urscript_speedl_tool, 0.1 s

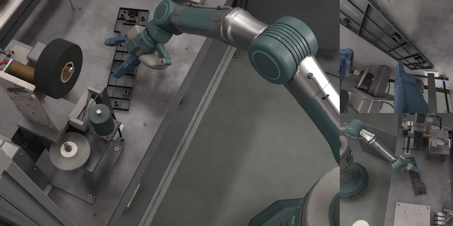R -187 1120 696, -66 71 -23, 37 5 -93, 90. Camera 1968, -3 89 45, 100 3 0

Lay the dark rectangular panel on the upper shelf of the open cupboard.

speedl(in_tool([0.056, 0.006, 0.030, 0.00, 0.00, 0.00]), a=5)
rq_move(0)
